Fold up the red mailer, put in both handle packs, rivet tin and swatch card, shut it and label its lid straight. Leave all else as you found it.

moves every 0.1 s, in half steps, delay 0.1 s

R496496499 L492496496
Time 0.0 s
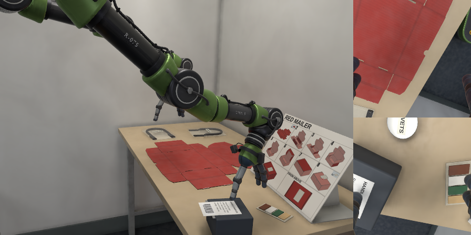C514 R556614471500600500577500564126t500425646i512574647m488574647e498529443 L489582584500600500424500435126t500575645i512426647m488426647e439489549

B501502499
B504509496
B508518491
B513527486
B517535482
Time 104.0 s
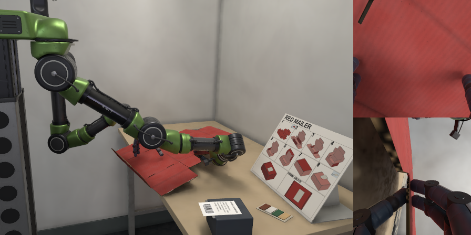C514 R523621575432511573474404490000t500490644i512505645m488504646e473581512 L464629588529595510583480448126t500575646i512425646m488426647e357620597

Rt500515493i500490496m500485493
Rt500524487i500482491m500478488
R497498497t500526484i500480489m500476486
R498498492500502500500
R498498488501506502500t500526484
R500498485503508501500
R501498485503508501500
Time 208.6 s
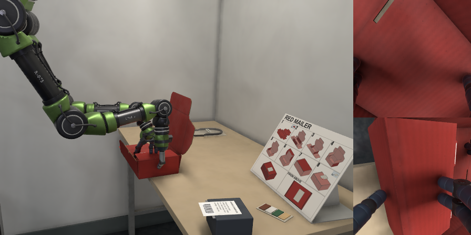C514 R477621552481586547466449579066t500458646i512541647m488541646e407569497 L465636591499600500587501451126t500575646i512428648m488428648e365572586

Ri500491499 L489480499m500506501
L489466499t500498500i500501500
Rm500493500 L493464498t500501499i500497499m500499499
R499508496 L496476499i500496498m500493497
R499510496 Li500496498m500492497
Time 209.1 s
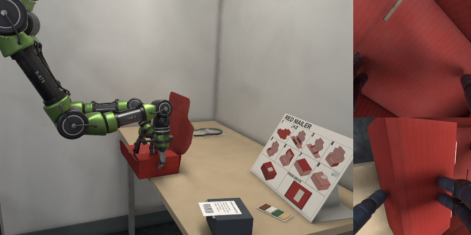C514 R477622552481586547466450579065t500458646i512541646m488540646e407569497 L463631591500600499587499451125t500573646i512429648m488433649e362573585

Lt500501500
Rm500494500
Ri500492500 Li500499500
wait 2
L502500499
hold
L501500497
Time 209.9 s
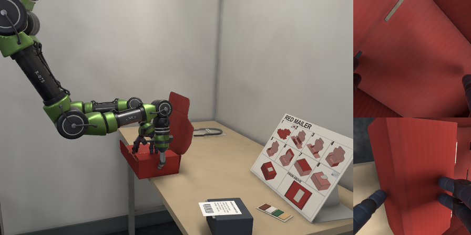C514 R477622552481586547466449579066t500458646i512541647m488541646e407569497 L463631591500600499587499451126t500575646i512426646m488426646e363573585

L501500497
Rm500494500
hold
hold
L495494504501508497500t500494500i500506500m500506500
L491486511502516493500t500488500i500512500m500512500
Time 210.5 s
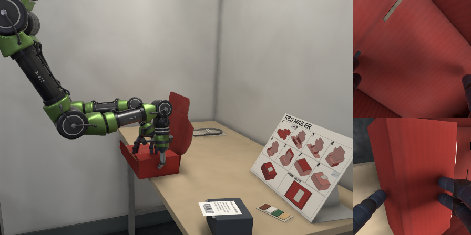C514 R477622552481586547466449579066t500458646i512541647m488541646e407569497 L463631591500600499587499451126t500575646i512426647m488426646e363573585

L487478519503528489500t500489500i500512500m500512500
L485472524504536486500t500490500i500511500m500511500
L485470526503540484500t500489500i500511500m500511500
L484470528503542484500t500489500i500511500m500512500
L486470528503542484500t500490500i500511500m500511500
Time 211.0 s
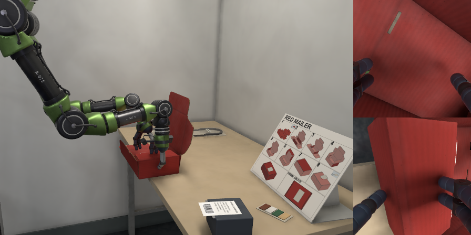C514 R477622552481586547466449579066t500458646i512541647m488541647e407569497 L461625596510599500572493431092t500555646i512446647m488447647e359574587

L484472530506544486500t500490500i500511500m500511500
L484474530506544486500t500490500i500512500m500512500
L484478530505542484500t500490500i500512500m500512500
Ri500491499 L484480530507542483500t500489500i500505500m500505500
L487482531508542485500t500496500i500505500m500505500
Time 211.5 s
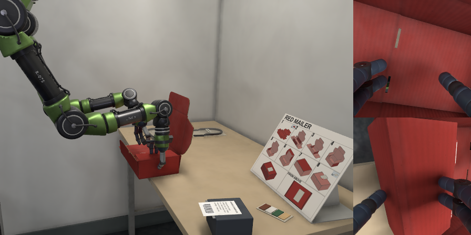C514 R477622552481586547466449579066t500458646i512541647m488541647e407569497 L458620602522598499546489412061t500540646i512462647m488462647e356574589

Rm500495500 L490482535510542484500t500495500i500504500
L493482536510542484500t500497499m500504499
Ri500491500 L495484537510542484500m500502500
Rm500495501 L496484539508542485500
L498486540508542485500
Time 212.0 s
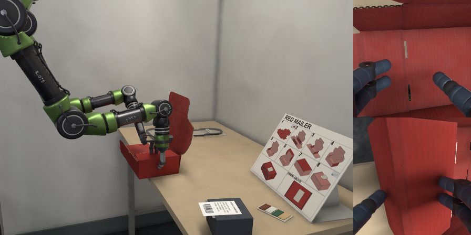C514 R477622552481586547466449579066t500458646i512541646m488541646e407569497 L457617609532595498520491402053t500535645i512465647m488466646e357574591

L500486540509542482500
L502490539509542482500
L504490539509542482500
Rm500495500 L506492538510542484500
L509494535510542484500
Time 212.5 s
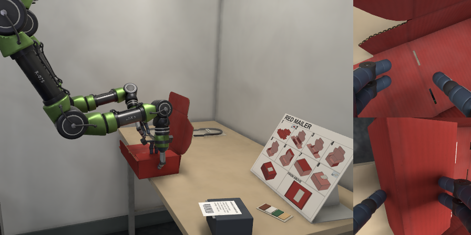C514 R477622552481586547466449579066t500458646i512541647m488541647e407569497 L458614617542590492489497401052t500535645i512466647m488466647e361572596

L514498537512540486500
L521502539514540485500
L531504543517540486500
L539508544519540486500
Ri500490499 L543512541519540486500
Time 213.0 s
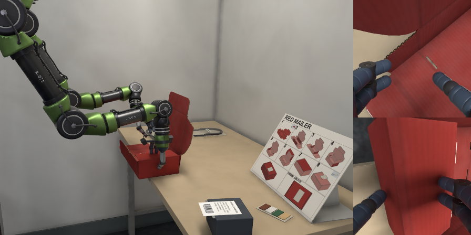C514 R477622552481586547466449579066t500458646i512541647m488541647e407569497 L463615626549586487458510410052t500535645i512466647m488466647e369567604

L542520533517538486500
L537542516513530489500
L529564499510520493500
Ri500491499 L521572487
Rm500496500 L514562485
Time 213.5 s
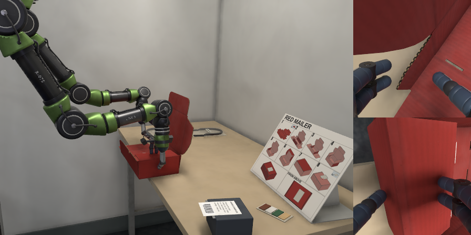C514 R477622552481586547466449579066t500458646i512541647m488541647e406569497 L470624629553583484442521421052t500535645i512466647m488466647e378561608

L507540489502502499500
L504518492
hold
Rm500496500
hold
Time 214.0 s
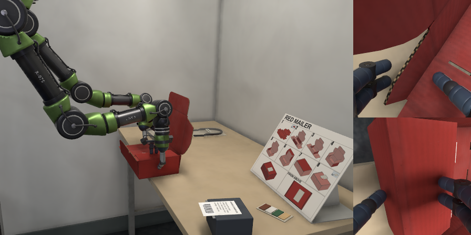C514 R477622552481586547466449579066t500458646i512541646m488541646e406569497 L472629628553583484441522422052t500535645i512466647m488466647e379560608

hold
L491496492501498502500
L481494487501494502500
L472490479499486504500
L466486473497478505500
L467484469494470508500
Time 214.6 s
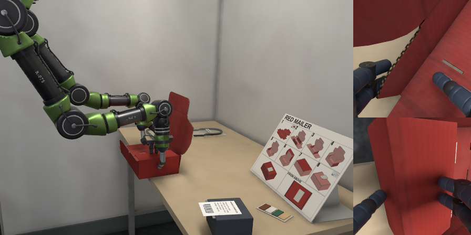C514 R477622552481586547466449579066t500458646i512541646m488541646e406569497 L469628626552584486445521419052t500535645i512466647m488466647e376563606

L469486468492466507500
L478488471491464505500
L483490474490462503500
L490490476490460503500
Ri500491500 L492490475490460503500
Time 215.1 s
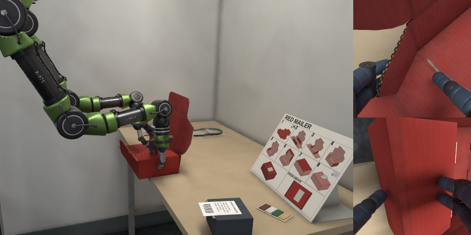C514 R477622552481586547466449579066t500458646i512541646m488541646e407569497 L464626621551586494466514407053t500535645i512466647m488465647e366569599

L494490475490460503500m500502499
L496490476490462503500
L500492475490462501500
Rm500497500 L502492474492462501500
L504494473494460500500
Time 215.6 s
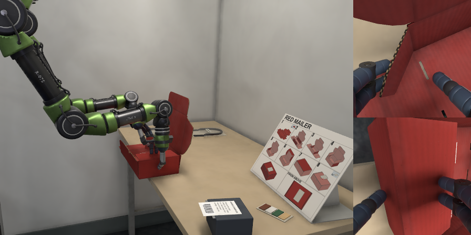C514 R477622552481586547466449579066t500458646i512541646m488541646e407569497 L463624616549587503496506400053t500535645i512466647m488465646e359573593

L506494473493460498500m500502500
L508494472495460497500m500503500
Ri500490500 L509494470494460496500
L511496469494460496500
L512496465494462496500
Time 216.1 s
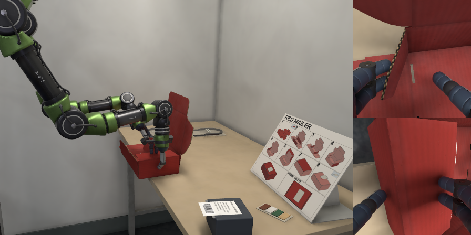C514 R477622552481586547466449579066t500458646i512541646m488541646e407569497 L464623611548587513522503402053t500535645i512466647m488465647e354575589

Rm500496501 L510500459496468495500
L508504453498476494500
L504510446498484494500
L503512444498492494500
L508514445498496494500m500501500
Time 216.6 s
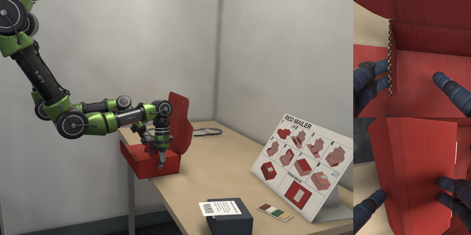C514 R477622552481586547466449579066t500458646i512541647m488541647e407569497 L466624601547586520541499409052t500535645i512464647m488467646e349576585

L518514450m500499500
L531510461501498497500
Rm500497500 L543508471i500502499
L541504483m500499500
L534502489
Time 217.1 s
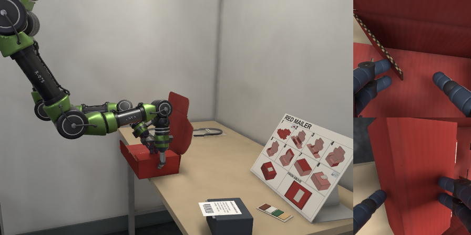C514 R477622552481586547466449579066t500458646i512541647m488541647e407569497 L472626593549585521542499409052t500535645i512465646m488466646e353576584

L520498496
Ri500490499 Li500502500
hold
Li500502500
L500500500
Rm500497499
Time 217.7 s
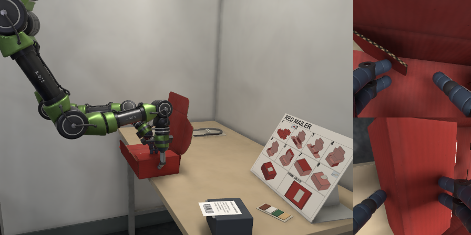C514 R477622552481586547466449579066t500458646i512541647m488541647e407569497 L475626593549585521542498409052t500535645i512466646m488466646e355575584

L496500499
L485498500
L472496505
Rm500497500 L459494511
L454496519
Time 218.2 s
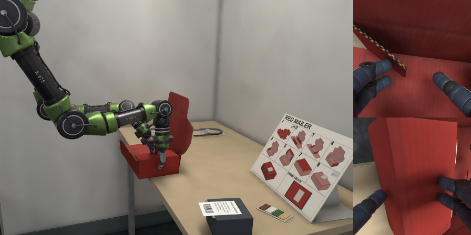C514 R477622552481586547466449579066t500458646i512541646m488541646e407569497 L472626593549585521542498409052t500535645i512466646m488466646e353575584

L455496529499502503500
Ri500489500m500497501 L462498538499504504500
R497510497 L468498546500504506500i500499500
L474498550501506508500
L479496553499508509500
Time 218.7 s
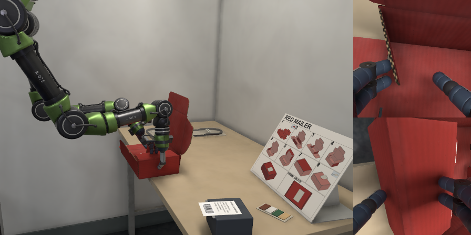C514 R477622552481586547466449579066t500458646i512541647m488541647e407568497 L464625600547586520540499408052t500535645i512466646m488466646e347577584

L488492554495512510500
Rm500496500 L499490555494512513500
R497510499 L508488550495512512500
L508488539497510509500
L506490525
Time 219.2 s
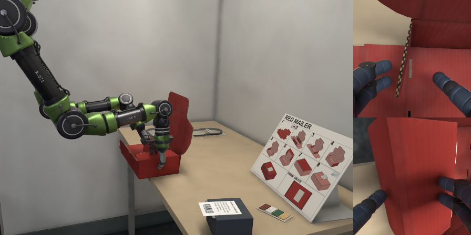C514 R477622552481586547466449579066t500458646i512541647m488541647e407569497 L463624612542590513532499405052t500535645i512466646m488466646e354575589

L504494513
L501498504499500503500
Ri500488499
L500498500
hold
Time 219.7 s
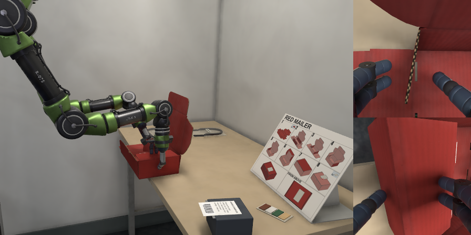C514 R477622552481586547466449579066t500458646i512541647m488541646e407569497 L464623614540591512531499405052t500535645i512466646m488466646e356574590

Lt500496500i500504500m500504500
Lt500495500m500505500
Li500505500
Lt500496500i500505500m500505500
Lt500496500m500505500
Lt500496500i500504500m500505500
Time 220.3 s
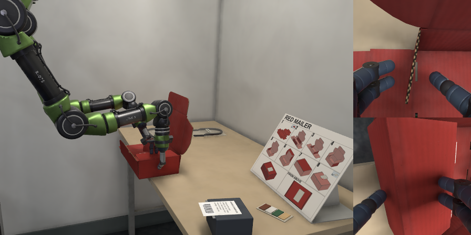C514 R477622552481586547466449579066t500458646i512541646m488541646e407569497 L464623614540591512531499405042t500530645i512471646m488471647e356574590

Rm500497501 Lt500496500i500504500m500505500
Lt500496500i500504500m500505500
Lt500496500i500504500m500505500
Lt500496500i500504500m500505500
Lt500496500i500504500m500505500
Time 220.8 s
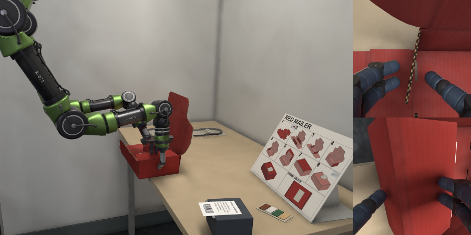C514 R477622552481586547466449579066t500458646i512541647m488541647e407569497 L464623614540591512531499405028t500524645i512477646m488479646e356574590

Lt500496500i500504500m500505500
Lt500496500i500504500m500505500
Lt500496500i500504500m500505500
Lt500496500i500504500m500505500
Lt500496500i500504500m500505500
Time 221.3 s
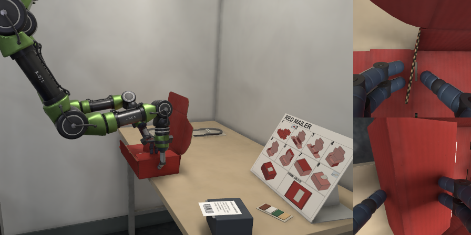C514 R477622552481586547466449579066t500458646i512541647m488541647e407569497 L464623614540591512531499405016t500518645i512483646m488486647e356574590

Lt500496500i500504500m500505500
Lt500496500i500504500m500505500
Lt500496500i500504500m500505500
Lt500496500i500504500m500505500
Lt500496500i500504500m500504500
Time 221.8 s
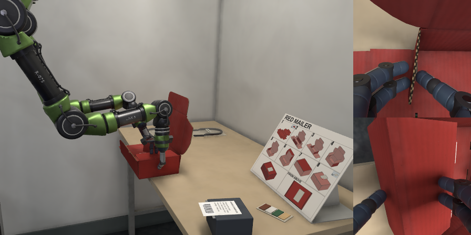C514 R477622552481586547466449579066t500458646i512541647m488541647e407569497 L464623614540591512531499405005t500512645i512488646m488492647e356574590

Rm500497500 Lt500501500i500504500m500501499
Lt500501500i500504500m500500499
Li500504500
Lt500494498i500503499m500505498
Lt500482491i500511494m500514493
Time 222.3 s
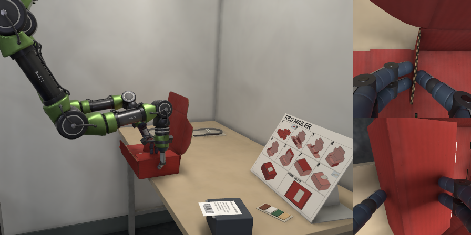C514 R477622552481586547466449579066t500458646i512541646m488541647e407569497 L464623614540591512531499405002t500512646i512493646m488493647e356574590

Lt500473484i500519489m500522488
Lt500472482i500521487m500525486
R497508497 L499498498i500520488
Ri500488500
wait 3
L497496499
hold
hold
L499496498
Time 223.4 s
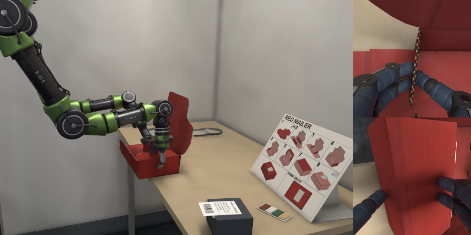C514 R477622552481586547466449579066t500458646i512541647m488541647e407569497 L464623614540591512531499405000t500509644i512495645m488495646e356574590

Ri500489499
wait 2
R497508497 L499498498501500497500
R497504497 L497498499501500496500
R497500497 L495500497502500493500
R497496497498500501500 L494502496502500493500
R497492497500500500500 L492502496504500492500
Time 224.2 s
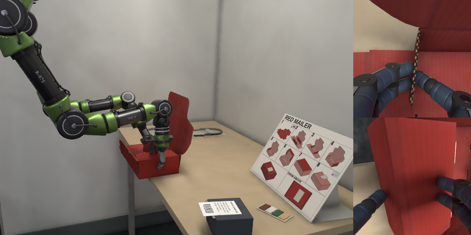C514 R477621552481586547466450580064t500458646i512539646m488540647e406569497 L464623614543590513531499405000t500509644i512495645m488495646e354575590

R499488496503502501500 L492504494504500492500
R499486496i500494500m500501500 L492504496503500491500
R497486497i500497500m500502500 L492502496503500491500
R497486499501500502500i500500501
R497490499i500502500m500502500 L495502497502500493500t500474484m500525486
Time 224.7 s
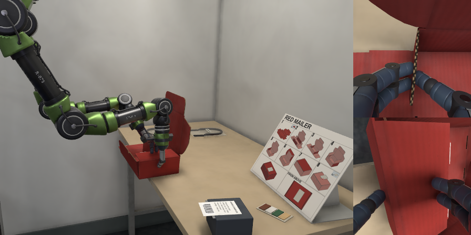C514 R477619551481586548467448579062t500457646i512533646m488539647e406569497 L463624613547587515531499405000t500508644i512495645m488495646e351576588

Ri500504500
R497496499502500499500t500502500i500505500
Ri500505500
Ri500505500
Ri500504500
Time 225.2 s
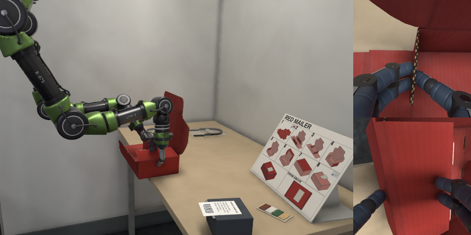C514 R477618551480585548468448579065t500457646i512539646m488541647e406569497 L462624613549586516531499405000t500509644i512495645m488495646e350576588

hold
Ri500503501
Ri500501500
R497498499t500502500
R497498497i500499500
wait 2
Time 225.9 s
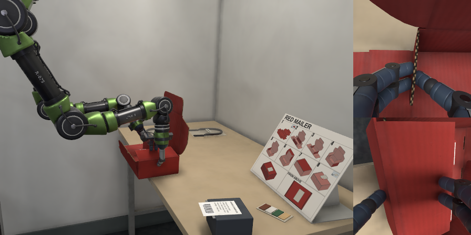C514 R477618551480585549468448579066t500458646i512542647m488541647e406569496 L462624613549586516531499405000t500509644i512495645m488495646e350576588

hold
R498500501
R498502501496500499500
R499506503491498497500
R499510503488498495500
R499514503487498494500
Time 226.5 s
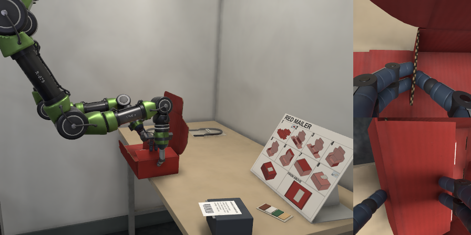C514 R477618551481587546467450580066t500459646i512542647m488542647e406569497 L462624613549586516531499405000t500509644i512495645m488495646e350576588

R499514503486498494500t500499500
R498516501486498494500i500497500m500497500 L497498499
R499514503487500494500
R497512503490500495500
R497512503490500495500i500497499
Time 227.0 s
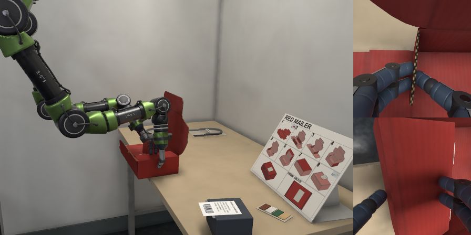C514 R477622552484591537464459584067t500458646i512542647m488542647e406568499 L462624613549586516531499405000t500509644i512495645m488495646e350576588

R496514501488500495500
R498516501486500494500m500498499
R496516501487500494500 Lt500474485i500520489m500525485
R498514501487500494500
R496512501490500495500m500499500
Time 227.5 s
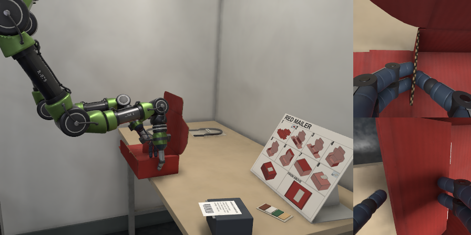C514 R477625552487595529463468587065t500458646i512540646m488540646e406568501 L462624613549586516531499405000t500509644i512495645m488495646e349576588

R498508501492500496500
R498504501495500497500i500500501m500500501
hold
hold
Ri500500501m500500501
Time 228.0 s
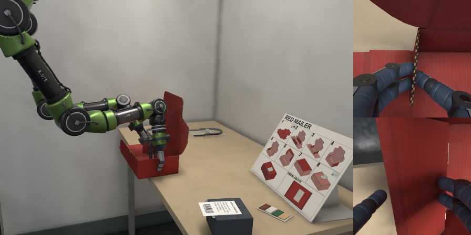C514 R477626552489596526462472588065t500458646i512540647m488540646e406567502 L462624613549586516531499405000t500509644i512495645m488495646e349576588

hold
Ri500484500m500484500
hold
Ri500486500m500486500
Ri500495500m500495500
Rm500499501 L498498501500500500500
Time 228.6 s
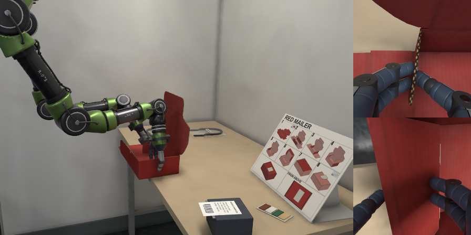C514 R477626552489596526462472588054t500458646i512529648m488529647e406567503 L462624613549586515531499405000t500509644i512496645m488495646e349576588

Ri500499500
hold
hold
hold
Li500519489m500526484
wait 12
Rt500505500i500497499m500495498
hold
Rt500501500
Rt500505499i500493498m500492498
hold
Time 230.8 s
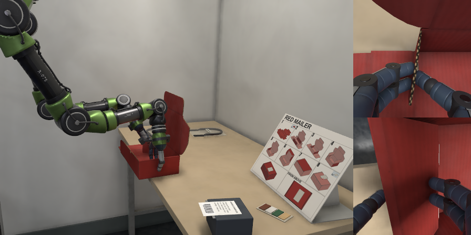C514 R477626552489596526462472588052t500460646i512529647m488529647e406567502 L462624613549586515531500405000t500509644i512496645m488495646e350576588

hold
Rt500505500i500495499
Ri500495499m500494499 L499498498
hold
Rt500505499
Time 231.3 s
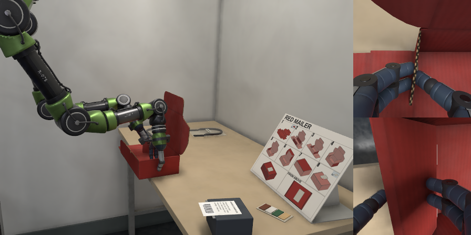C514 R477626552489596526462472588047t500461645i512525646m488525647e406567502 L462624613549586515531500405000t500509644i512496645m488495646e350576588

hold
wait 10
Lt500475485i500519490m500527483
hold
hold
R497500499
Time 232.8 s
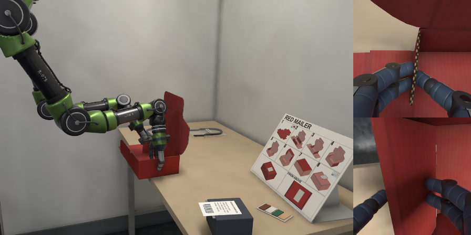C514 R477626552489596526462472588046t500462645i512525646m488525646e406567502 L462624613549586515531500405000t500509644i512495645m488495646e350576588

R497502499497500499500
R497504499496500499500
R497504499495500497500
R497504499495500497500
R498506501495500497500t500505500i500496500m500495499
R498506501493500498500
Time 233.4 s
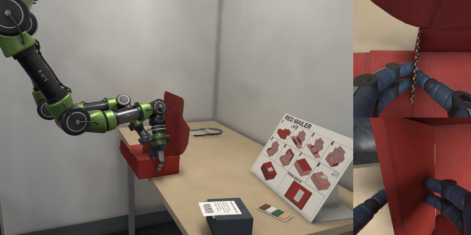C514 R477627552490597524462474589044t500463645i512524646m488524646e406567503 L462624613549586515531500405000t500509644i512495645m488495646e350576588

R498506501493500498500
R498508501493500498500
R498508501495500497500
R498508501495500497500t500505499i500496499m500495499
R496508501495500497500t500506499i500496499m500495499
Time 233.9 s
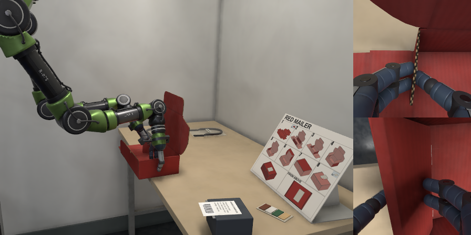C514 R477628552491598519462479590040t500464645i512522646m488521646e406567505 L462624613549586515531500405000t500509644i512495645m488495646e350576588

R496508501494500496500t500507499i500495499m500495499
R496508501494500496500t500508499i500495499m500494499
R496508501495500497500t500508499i500495499m500494499
R498508501493500498500t500509499i500494499m500494499
R498506501t500509499i500494499m500493499
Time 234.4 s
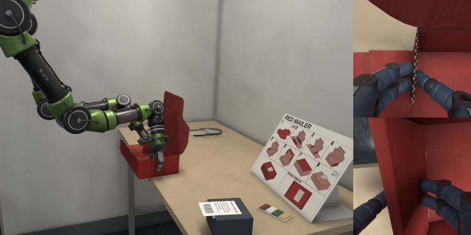C514 R477629552494599514461484591032t500468644i512518645m488517645e406566506 L462624613549586516531500405000t500509644i512495645m488495645e350576588

R498506501495500497500t500510499i500493499m500493499
R497506499495500497500t500511498i500493498m500492498
R497504499t500511498i500492498m500492498
R497500499t500512498i500492498m500491498
Rt500512497i500492497m500491497
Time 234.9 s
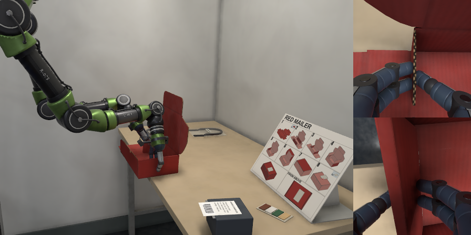C514 R477630552495599511461488591021t500474643i512512645m488512645e406566507 L462624613549586516531500405000t500509644i512495646m488496645e350576588

Rt500513497i500491497m500490497 Li500521488
Rt500514496i500490496m500489496
Rt500515496
Rt500515495i500489496m500488495
Rt500516495i500488496
Rt500517495m500487495
Rt500518494i500487495m500486494
hold
R499500498t500519493i500486494m500486494
hold
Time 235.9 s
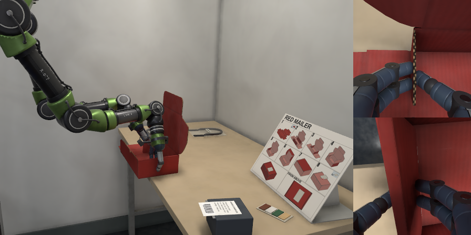C514 R477630552495599510461488591019t500475644i512511645m488511645e406566507 L462624613549586516531499405000t500509644i512494646m488496645e350576588

R501500496t500521492i500485493m500485493
hold
R501500496t500522492i500484493m500484493
R500500494t500523491i500484492m500483492
hold
